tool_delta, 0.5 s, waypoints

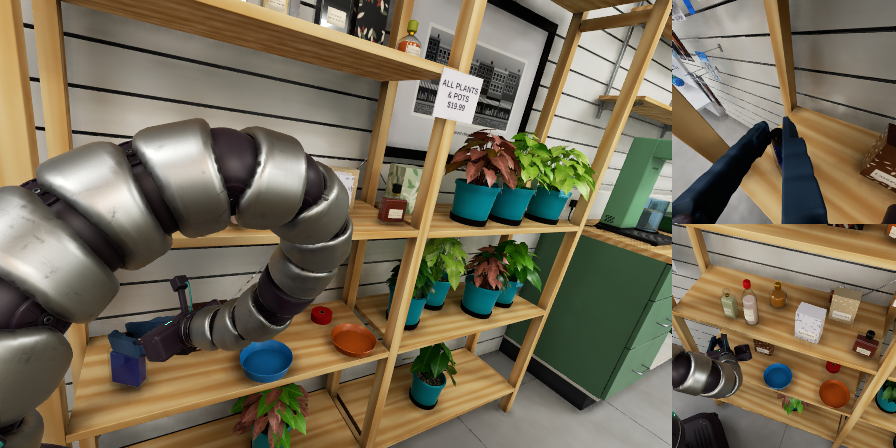R -371 496 601, -84 42 34, 37 -1 93, 23. Camera 1200, 5 30 95, 99 -15 0

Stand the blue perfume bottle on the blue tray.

R513500484501500500477
